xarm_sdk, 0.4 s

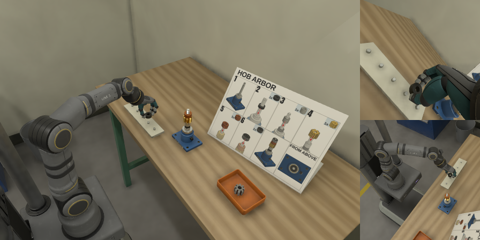R 451 187 65, 0 0 -100, 100 9 0, 24, tips 13 21 105, 20 58 105, 5 58 105. Base. Camera 60 -607 781, 44 62 -65, 82 -57 1
arm.set_servo_cartesian([451.1, 186.9, 65.2, -180.0, 0.2, 94.9])
arm.set_gripper_position(255)
arm.move_thumb(12.8, 20.8, 104.5)
arm.move_index(20.0, 57.7, 104.8)
arm.move_middle(5.4, 57.6, 105.1)
base.move(0.0, 0.0, 0.0)

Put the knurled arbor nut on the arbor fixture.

arm.set_servo_cartesian([464.2, 154.9, 131.7, -179.8, -0.1, 103.3])
arm.set_gripper_position(95)
arm.move_thumb(12.8, 28.8, 102.5)
arm.move_index(20.0, 54.7, 104.8)
arm.move_middle(5.4, 52.8, 103.2)
